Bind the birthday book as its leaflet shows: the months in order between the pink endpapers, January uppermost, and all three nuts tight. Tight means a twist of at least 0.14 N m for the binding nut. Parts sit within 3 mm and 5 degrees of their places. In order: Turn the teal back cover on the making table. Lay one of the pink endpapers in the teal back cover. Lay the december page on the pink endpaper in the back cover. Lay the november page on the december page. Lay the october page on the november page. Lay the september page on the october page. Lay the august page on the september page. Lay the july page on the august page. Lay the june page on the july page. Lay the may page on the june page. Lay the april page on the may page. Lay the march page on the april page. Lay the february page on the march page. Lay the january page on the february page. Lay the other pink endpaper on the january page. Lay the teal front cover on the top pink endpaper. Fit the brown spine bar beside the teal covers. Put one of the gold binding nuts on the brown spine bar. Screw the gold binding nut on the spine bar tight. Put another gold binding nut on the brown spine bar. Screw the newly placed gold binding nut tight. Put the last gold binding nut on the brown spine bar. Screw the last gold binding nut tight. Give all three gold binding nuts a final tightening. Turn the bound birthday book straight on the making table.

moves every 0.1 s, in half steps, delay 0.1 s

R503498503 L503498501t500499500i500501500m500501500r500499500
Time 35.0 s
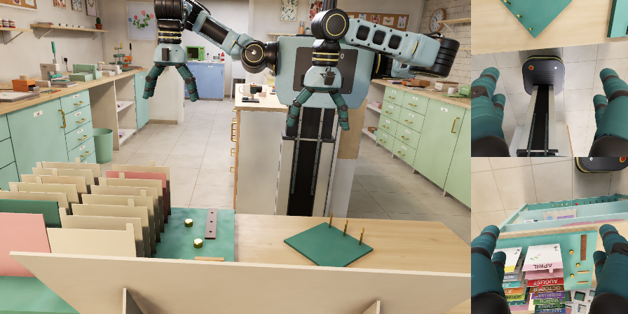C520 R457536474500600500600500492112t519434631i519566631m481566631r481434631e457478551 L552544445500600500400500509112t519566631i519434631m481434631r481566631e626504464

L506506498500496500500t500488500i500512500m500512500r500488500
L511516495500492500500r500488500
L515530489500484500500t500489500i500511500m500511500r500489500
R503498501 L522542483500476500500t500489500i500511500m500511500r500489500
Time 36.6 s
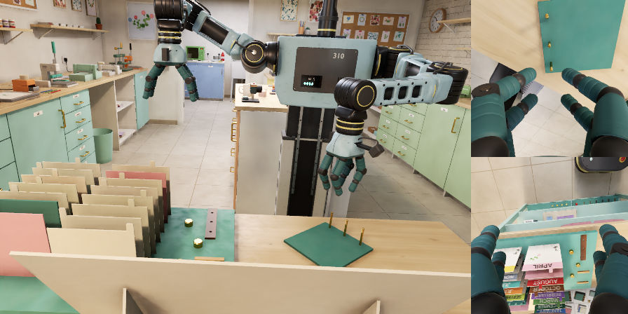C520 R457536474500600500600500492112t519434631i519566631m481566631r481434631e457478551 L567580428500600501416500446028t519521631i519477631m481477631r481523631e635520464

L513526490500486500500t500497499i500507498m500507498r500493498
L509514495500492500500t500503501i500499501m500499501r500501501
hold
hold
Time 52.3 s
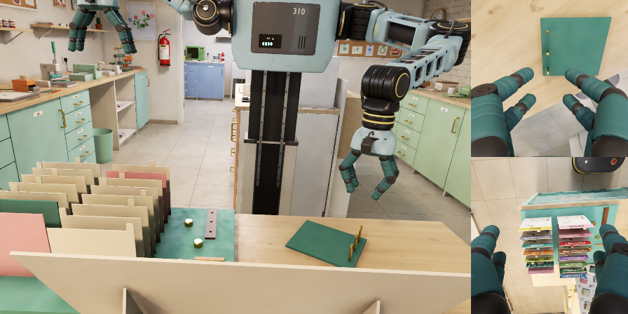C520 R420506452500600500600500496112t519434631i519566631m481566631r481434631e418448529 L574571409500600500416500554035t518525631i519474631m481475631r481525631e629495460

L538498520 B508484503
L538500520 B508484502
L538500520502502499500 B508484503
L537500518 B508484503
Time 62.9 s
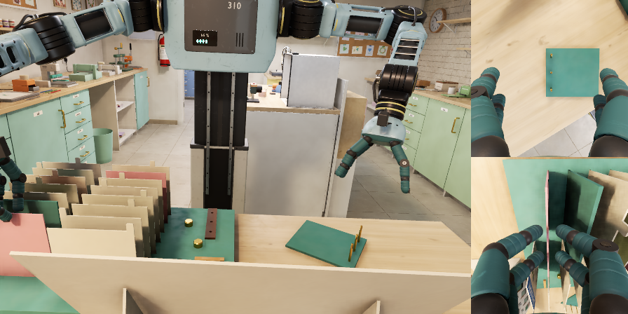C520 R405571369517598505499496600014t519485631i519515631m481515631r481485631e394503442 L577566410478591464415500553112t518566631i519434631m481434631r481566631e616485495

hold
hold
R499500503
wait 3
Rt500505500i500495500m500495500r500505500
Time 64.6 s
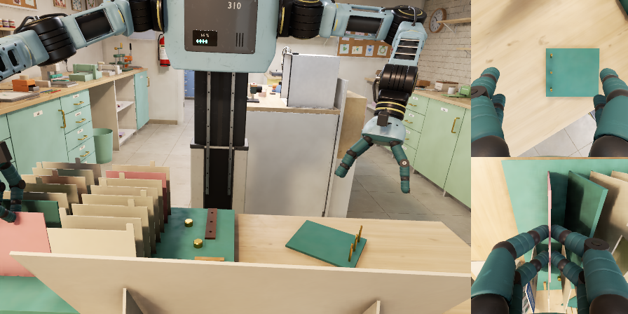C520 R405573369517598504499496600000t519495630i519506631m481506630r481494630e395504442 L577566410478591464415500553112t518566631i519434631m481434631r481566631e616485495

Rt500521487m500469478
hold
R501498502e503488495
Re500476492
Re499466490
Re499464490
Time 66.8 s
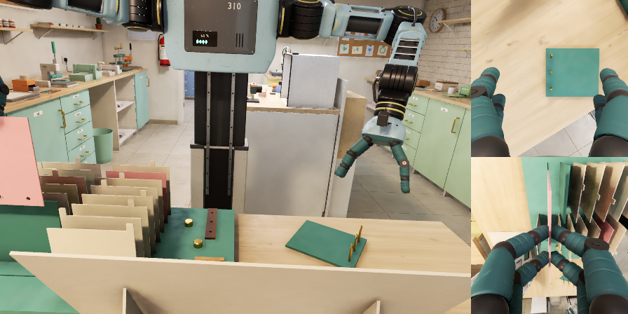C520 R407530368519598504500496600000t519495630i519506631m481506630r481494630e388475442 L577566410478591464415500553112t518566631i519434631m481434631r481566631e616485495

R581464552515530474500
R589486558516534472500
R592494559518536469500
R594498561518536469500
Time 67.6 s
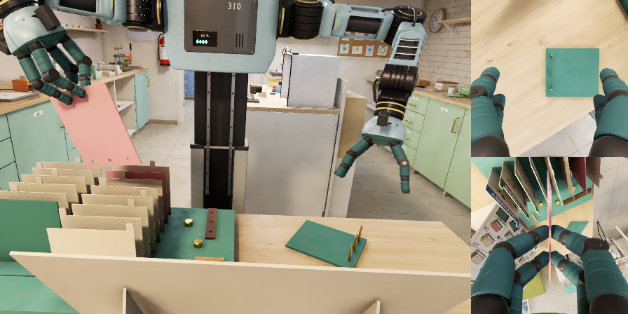C520 R437523386549587507533475591000t519495630i519506631m481506630r481495630e379475451 L577566410478591464415500553112t518566631i519434631m481434631r481566631e616485495

R600514559517536467500
R598520558517536467500
R594524554518536469500
R592528553518536469500
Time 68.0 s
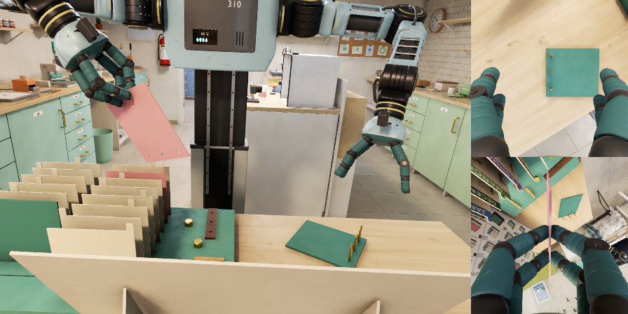C520 R453525395564577503545460580000t519495630i519506631m481506630r481495630e375478456 L577566410478591464415500553112t518566631i519434631m481434631r481566631e616484494

R589532552518536469500
R589538552517536467500
R589542550517536467500t500520488i500468476m500469477r500529479e497520503
R588544548515536468500
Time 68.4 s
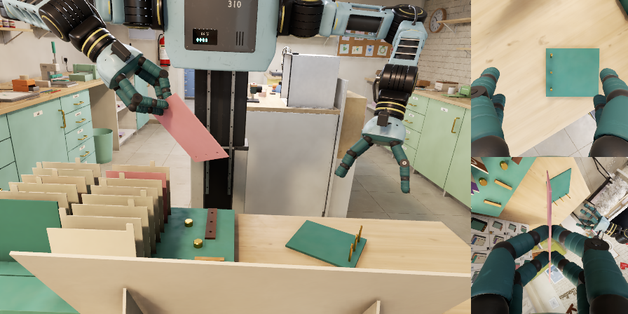C520 R469531403575566495552445565000t519495630i519506631m481506630r481495630e373482458 L577566410478591464415500553112t518566631i519434631m481434631r481566631e616484494

R588546548516536470500
R588548548516538470500
R591550549516536470500
R588548548516534470500e578434415 Le499502498
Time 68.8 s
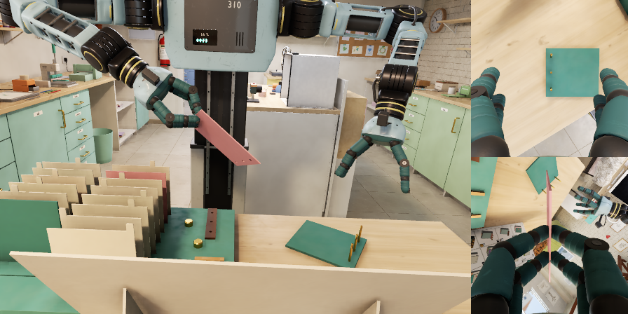C520 R484538410583554484554431548000t519495630i519506631m481506630r481495630e375484456 L577566410478591464415500553112t518566631i519434631m481434631r481566631e616484494

R576548543514530471500e597430407
R567556534513532475500e598474417
R571566532514534477500e585546436 Le500504500
R580576536515536474500e574612454
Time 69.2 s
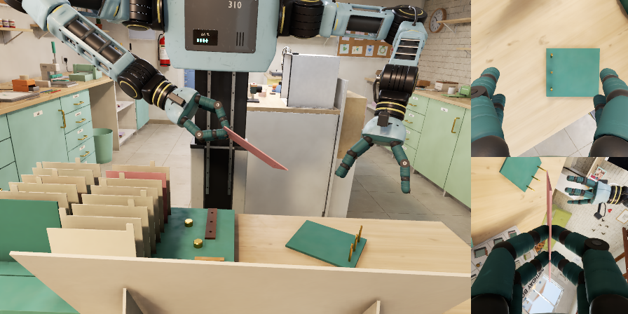C520 R498546416587541473548419533000t519495630i519506631m481506630r481495630e388476442 L577566410478591465415500553112t518566631i519434631m481434631r481566631e616484494

R588582540516538472500e571648474
R590586539516538472500
R592588540516538472500
R596588539516538472500
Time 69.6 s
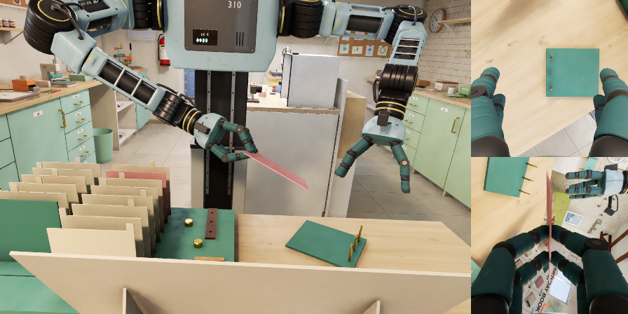C520 R513559422586531459540410515000t519495630i519506630m481506630r481495630e400496436 L577566410478591464415500553112t518566631i519434631m481434631r481566631e616484494

R598588539516538472500e612646538
R599586534514536472500e623626545
R596582527514534472500e627604552
R588572514512528477500
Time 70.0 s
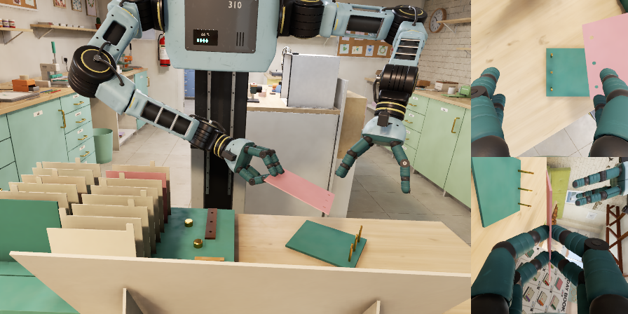C520 R527572426581524446529404502000t519495630i519506630m481506630r481495630e418520441 L577566410478591464415500553112t518566631i519434631m481434631r481566631e616484494

R579560496509522482500
R565548486507516489500
R552538480506510492500
R537526484
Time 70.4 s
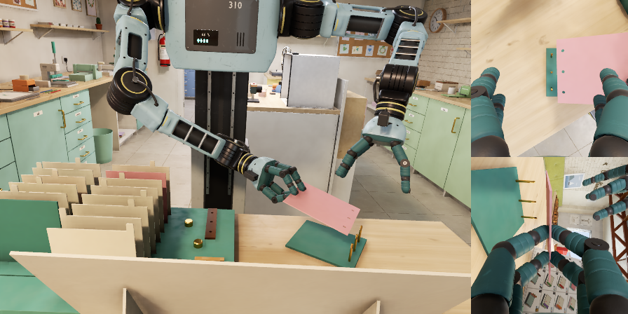C520 R541583426575518437517402493000t519495630i519506630m481506630r481495630e436531450 L577566410478591464415500553112t518566631i519434631m481434631r481566631e616484494

R522516491
hold
hold
R498500501500502500500
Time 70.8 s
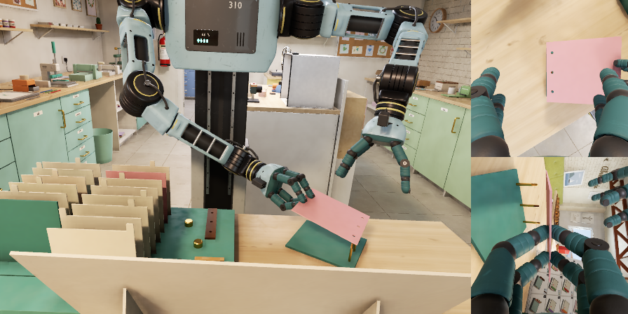C520 R546587424574517435515402491000t519495630i519506630m481506630r481495630e442533453 L577566410478591464415500553112t518566631i519434631m481434631r481566631e616484494

hold
hold
R499502503
R499506504
R499510504497500497500
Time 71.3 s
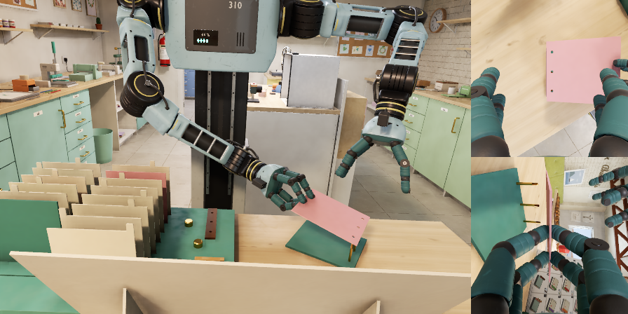C520 R546587423574517435515402491000t519495630i519506630m481506630r481495630e442534453 L577566410478591464415500553112t518566631i519434631m481434631r481566631e616484494

R499512504
R499514504494500495500
R499516503496500495500
R496516501496500495500
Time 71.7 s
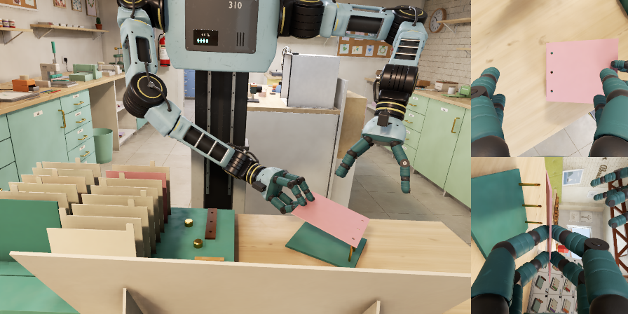C520 R546589424574516434514401492000t519495630i519506630m481506630r481495630e444535455 L577566410478591464415500553112t518566631i519434631m481434631r481566631e616484494

R496514501496500495500
R497512503
R499508503497502497500
R499504503
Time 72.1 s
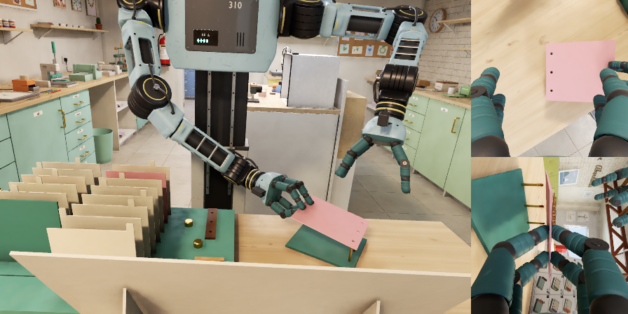C520 R546592424574512434511401495000t519495630i519506630m481506630r481495630e446536458 L577566410478591464415500553112t518566631i519434631m481434631r481566631e616484494

hold
Rt500519489i500468475r500529480
hold
hold
R497500503500498500500
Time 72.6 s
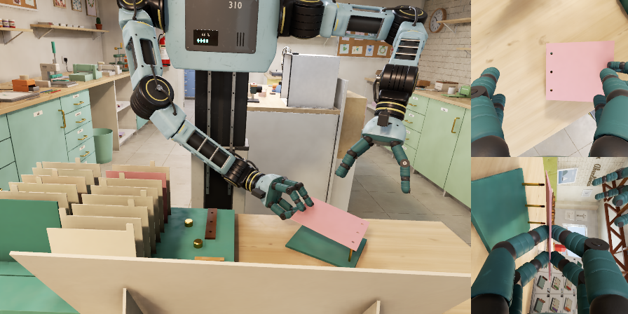C520 R546592424574511433510401495000t519495630i519506630m481506630r481495630e447536459 L577566410478591464415500553112t518566631i519434631m481434631r481566631e616484494

hold
R496502501
R496502501
R498504501
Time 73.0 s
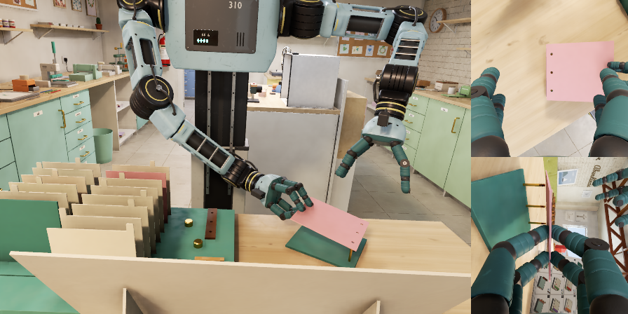C520 R546593424574511434510401495000t519495630i519506630m481506630r481495630e447536459 L577566410478591464415500553112t518566631i519434631m481434631r481566631e616484494

R499506503
R499508503
R499510504
R499510503e505510517
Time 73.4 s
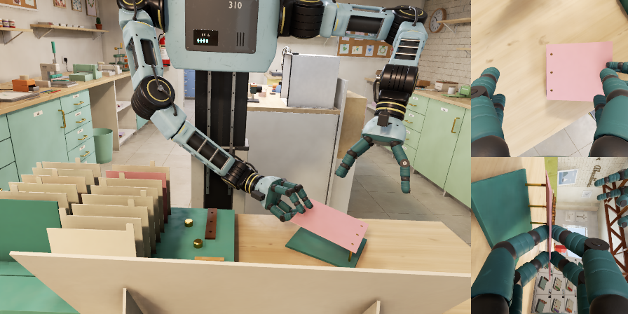C520 R546594424574511434510401495000t519495630i519506630m481506630r481495630e447537459 L577566410478591464415500553112t518566631i519434631m481434631r481566631e616484494

R499510503
R496508501
R497506503
hold
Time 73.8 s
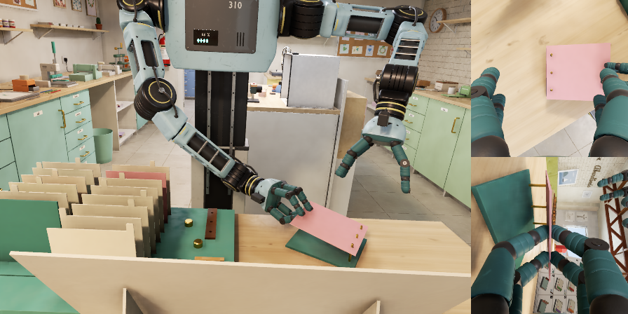C520 R546596424574511434510401495000t519495630i519506630m481506630r481495630e448538462 L577566410478591464415500553112t518566631i519434631m481434631r481566631e616484494

hold
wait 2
Rt500510495i500482489m500482490r500516491
Rt500501500i500499500m500500501r500499500
Rt500498500i500502500m500502500r500498500
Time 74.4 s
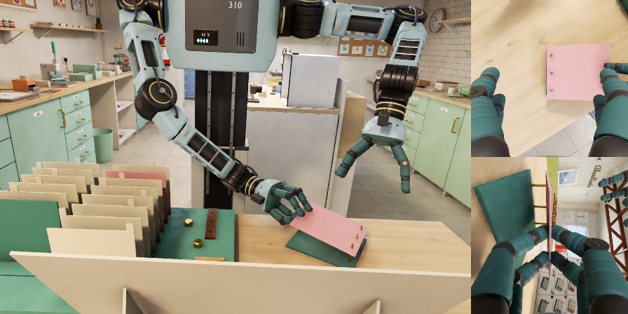C520 R546596424574511434510401495000t519495630i519506630m481506630r481494630e448538462 L577566410478591464415500553112t518566631i519434631m481434631r481566631e616484494

Rt500496500i500504500m500504500r500496500
Rt500493500i500506499m500506499r500494500
Rt500493500i500506499m500506499r500493500
Ri500504500m500504500r500496500
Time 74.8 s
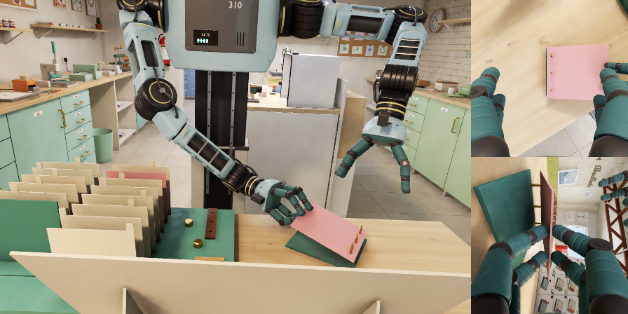C520 R546596424574511434510401495004t519490630i519511631m481510631r481490631e448538462 L577566410478591464415500553112t518566631i519434631m481434631r481566631e616484494

hold
R495500504
R492500507t500500501
R485500511m500499500
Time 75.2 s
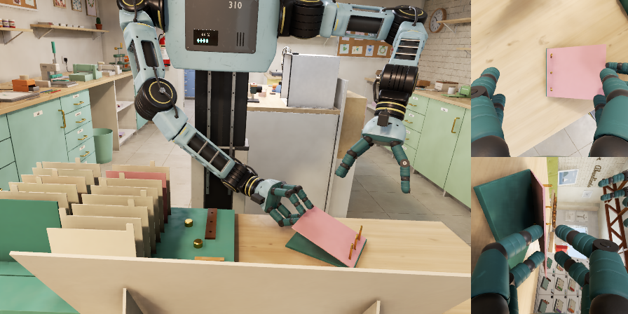C520 R546596424574511434510401495013t519485630i519514631m481514631r481486631e448538462 L577566410478591464415500553112t518566631i519434631m481434631r481566631e616484494

R478498515t500503499i500494498m500494498r500506498
R468494518t500507497i500489496m500489496r500511496
R458488521498498501500t500499500i500501501m500502501r500499501
R452476515495492506500t500498501
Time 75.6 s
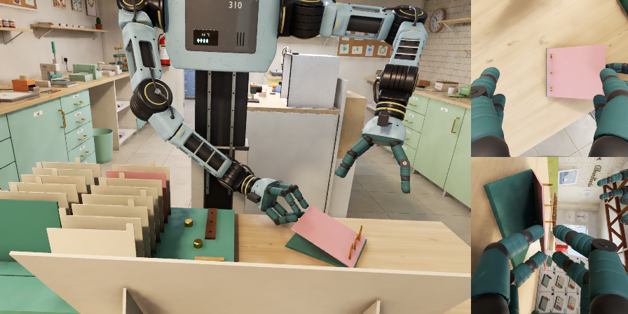C520 R543596426574511434511401495006t519488630i519510629m481509629r481490629e445539461 L577566410478591464415500553112t518566631i519434631m481434631r481566631e616484494

R447460504491486511500
R455456497492484513500
R472466496
R487482498
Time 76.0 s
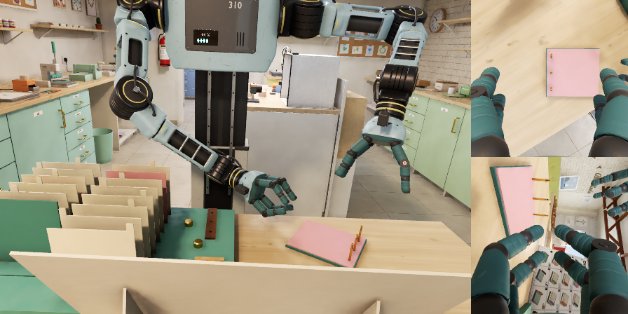C520 R535591427577513438516401499011t519486631i519514631m481514631r481486631e433536455 L577566410478591464415500553112t518566631i519434631m481434631r481566631e616484494

hold
hold
hold
hold
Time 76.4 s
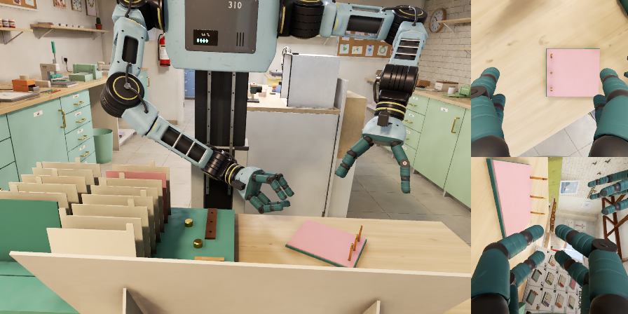C520 R534589427579514440518402500012t519486631i519514631m481514631r481486631e430535453 L577566410478591464415500553112t518566631i519434631m481434631r481566631e616484494

hold
hold
R496498501
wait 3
R474472496495488510500
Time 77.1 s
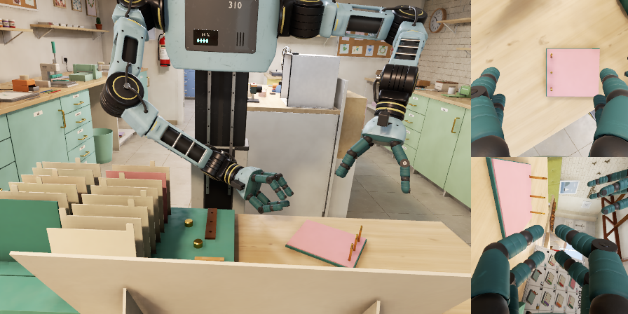C520 R533589427579514440518402500012t519486631i519514631m481514631r481486631e430534453 L577566410478591464415500553112t518566631i519434631m481434631r481566631e616484494

R450442488489476520500
R431420482484468528500
R427410481482464529500e401392432
R426406479482464529500
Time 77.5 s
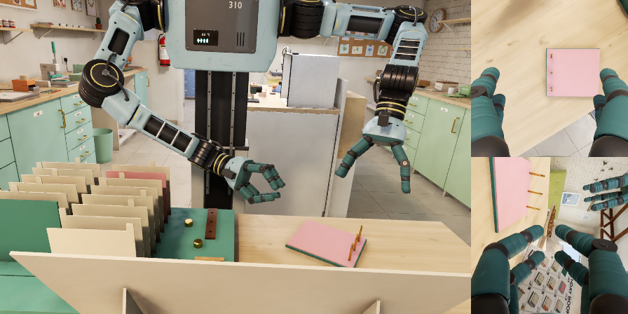C520 R526581425584520449528404509012t519486631i519514631m481514631r481486631e420527446 L577566410478591464415500553112t518566631i519434631m481434631r481566631e616484494

R428402476482464529500
R430404478482464531500e418364467
R430406478482462531500
R430412478484462530500
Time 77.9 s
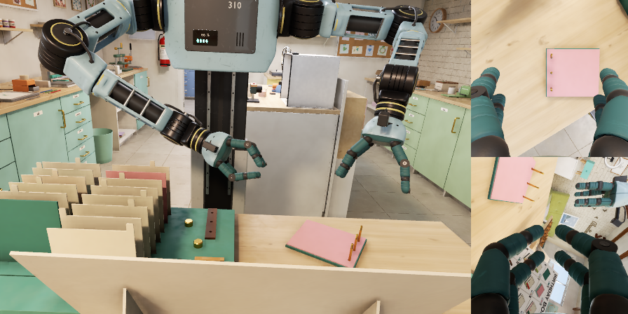C520 R514566421588530464541412525012t519486631i519514631m481514631r481486631e405507438 L577566410478591464415500553112t518566631i519434631m481434631r481566631e616484494

R430422476484462530500e433388513
R432432471484462528500
R435444466482464529500
R434456458482464531500
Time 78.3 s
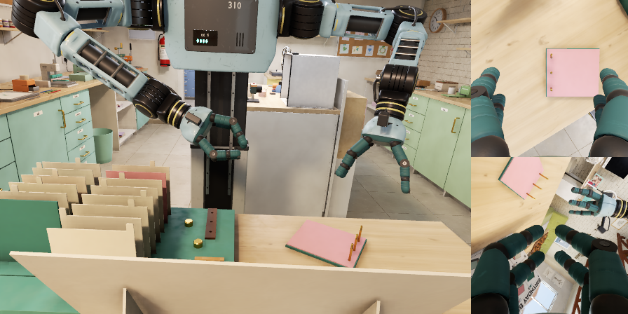C520 R503554417588542479547422542012t519486631i519514631m481514631r481486631e393488439 L577566410478591464415500553112t518566631i519434631m481434631r481566631e616484494

R433468452483466533500
R430478449483464533500
R430484444482464531500
R433490441482464531500
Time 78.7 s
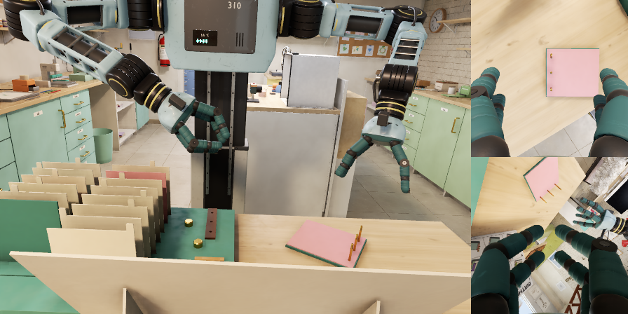C520 R492549409582556491550437559012t519486631i519514631m481514631r481486631e384491446 L577566410478591464415500553112t518566631i519434631m481434631r481566631e616485494

R433492439484464530500
R435496439484464530500
R435496439484464530500
R437496438482464531500
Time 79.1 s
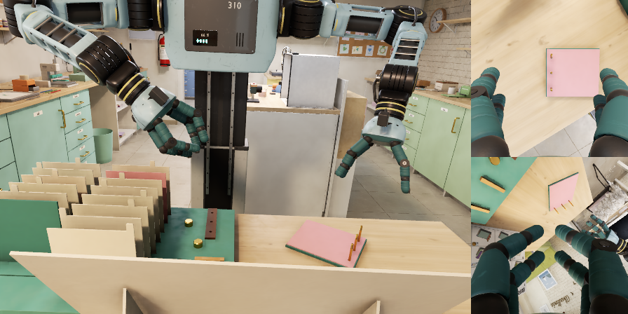C520 R481548399572569501545451575012t519486631i519514631m481514631r481486631e384490446 L577566410478591464415500553112t518566631i519434631m481434631r481566631e616485494

R439496437483464533500
R439498439483464533500
R438498442483464533500
R436498442482464531500
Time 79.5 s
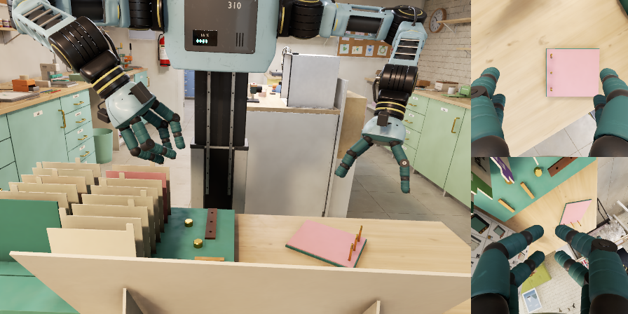C520 R471548388558581508536466587012t519486631i519514631m481514631r481486631e389487441 L577566410478591464415500553112t518566631i519434631m481434631r481566631e616484495

R434500443480464531500
R435504445481466533500
R435510447481466533500
R437522453482466531500
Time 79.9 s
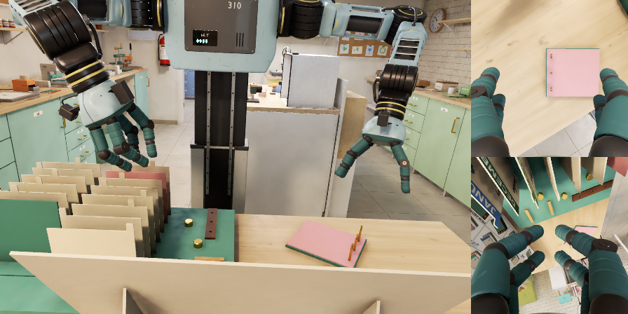C520 R460549378542590509522481596012t519486631i519514631m481514631r481486631e395485437 L577566410478591464415500553112t518566631i519434631m481434631r481566631e616484495

R441538460484468528500
R446550469485472526500
R451556476486476523500
R459552481489480520500
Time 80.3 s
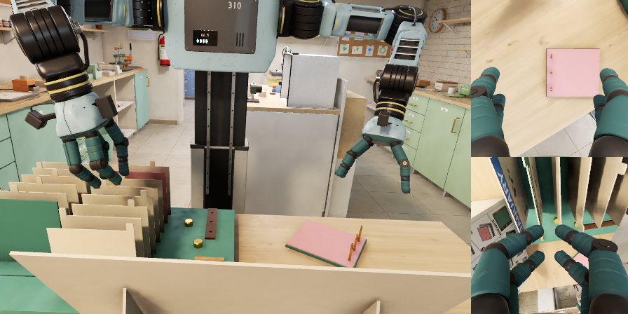C520 R451554372528596507508490599012t519486631i519514631m481514631r481486631e401485434 L577566410478591464415500553112t518566631i519434631m481434631r481566631e616484495

R469542487492484515500
R481526493495490510500
R489514497
hold
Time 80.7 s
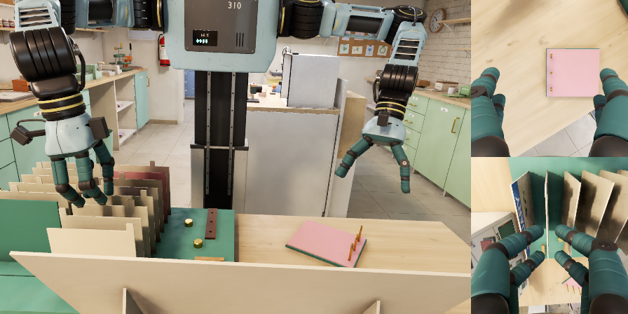C520 R445562369518598505499495600012t519486631i519514631m481514631r481486631e404488433 L577566410478591464415500553112t518566631i519434631m481434631r481566631e616484495

hold
hold
R499498503
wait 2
R499498504
hold
R499498504
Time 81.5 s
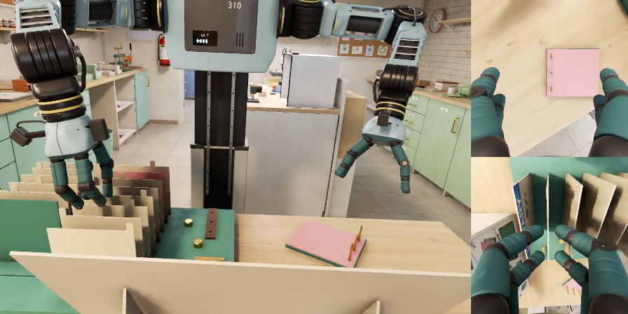C520 R445562369517598504498496600012t519486631i519514631m481514631r481486631e404488433 L577566410478591464415500553112t518566631i519434631m481434631r481566631e616484495

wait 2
R499504503
R499510504
R499518504
R499524504
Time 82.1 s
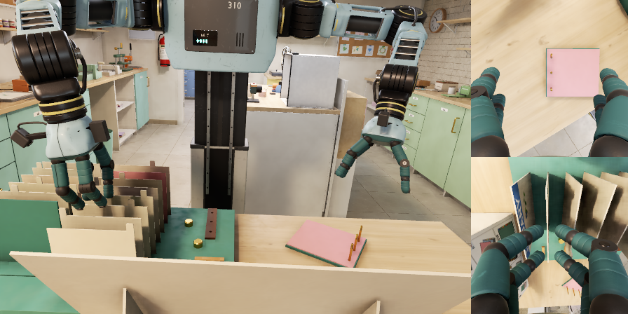C520 R445563369517598505498496600012t519486631i519514631m481514631r481486631e404488433 L577566410478591464415500553112t518566631i519434631m481434631r481566631e616484495

R499530504
R499532504
R497532505
R495528506
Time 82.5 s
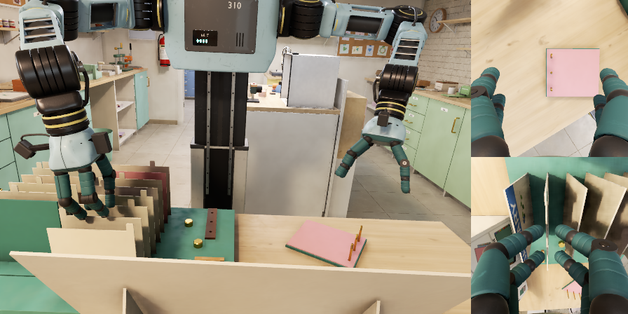C520 R445568369517598505498496600012t519486631i519514631m481514631r481486631e405490433 L577566410478591464415500553112t518566631i519434631m481434631r481566631e616484495

R495522506
R497518503
hold
hold
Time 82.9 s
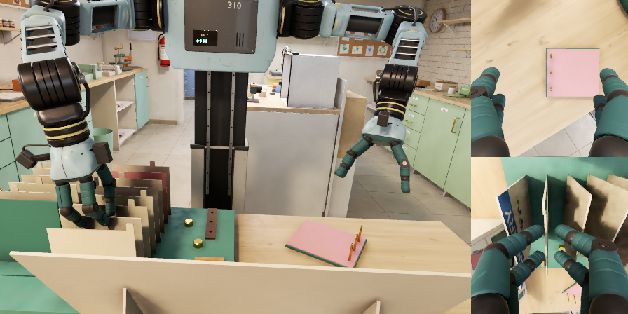C520 R445572369517598505498496600012t519486631i519514631m481514631r481486631e405492433 L577566410478591464415500553112t518566631i519434631m481434631r481566631e616484495

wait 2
Rt500505500i500494500m500494500r500505500
hold
Rt500505500i500494500m500494500r500505500
Rt500505500i500494500m500494500r500505500
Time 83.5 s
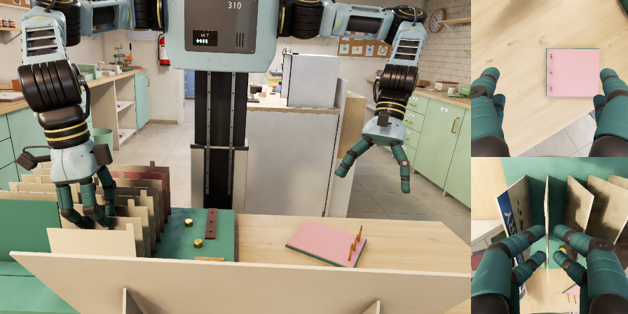C520 R445572369517598504498496600005t519489631i519511631m481511631r481489631e406493433 L577566410478591464415500553112t518566631i519434631m481434631r481566631e616484495

Rt500505500i500495500m500495500r500505500
Rt500503498i500493497m500493497r500506497
Rt500512493i500480488m500481488r500519489
Rt500519488i500469479m500470479r500530480
Rt500521487i500468477m500468477r500532477
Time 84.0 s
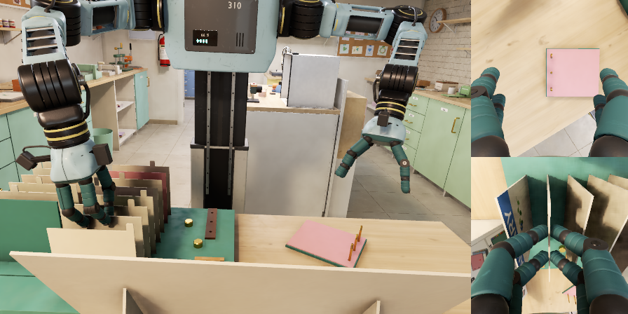C520 R445572369517598504498496600000t519493630i519506631m481506631r481493631e406493433 L577566410478591464415500553112t518566631i519434631m481434631r481566631e616484495

hold
Ri500469477
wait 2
R499488503
R499474503e497482499
R498454501
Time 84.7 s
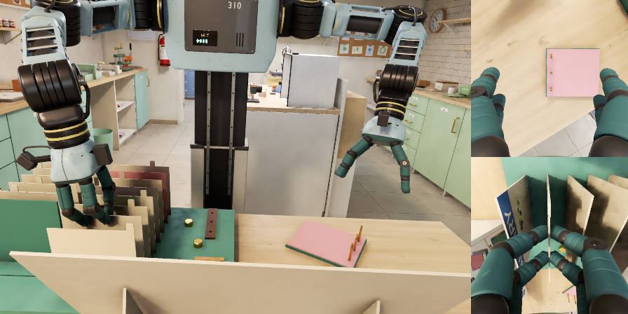C520 R445572369517598505498496600000t519494630i519505631m481505630r481494630e406493433 L577566410478591464415500553112t518566631i519434631m481434631r481566631e616484495

R498434501
R497410499
R496392499
R496374499
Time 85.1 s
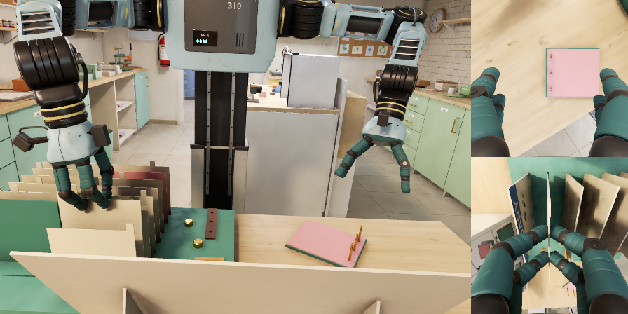C520 R445563369517598504498496600000t519494630i519505631m481505630r481494630e403487433 L577566410478591464415500553112t518566631i519434631m481434631r481566631e616485495

R497364499
R499356498
R502358499501502497500
R512378513506508492500
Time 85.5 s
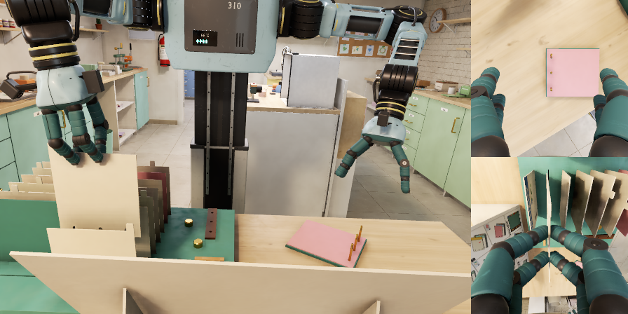C520 R445541368517598504498496600000t519494630i519505631m481505630r481494630e401478434 L577566410478591464415500553112t518566631i519434631m481434631r481566631e616485495

R525406528510518484500
R538444543514526477500
R548476552516532472500
R551496555518534469500e462508520
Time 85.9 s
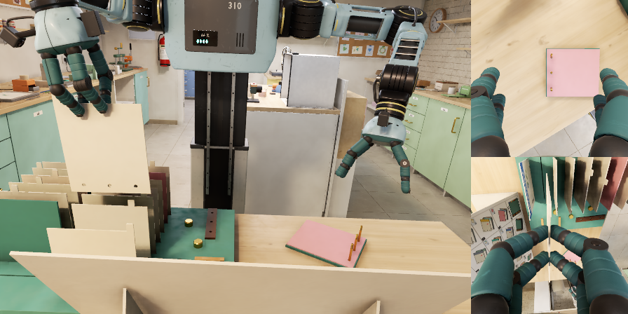C520 R448524371524597506506493600000t519494630i519505631m481505630r481494630e399472436 L577566410478591464415500553112t518566631i519434631m481434631r481566631e616485495

R553504557517536467500
R553506557517536467500
R553506557519536467500
R554506559519536467500 L499498503
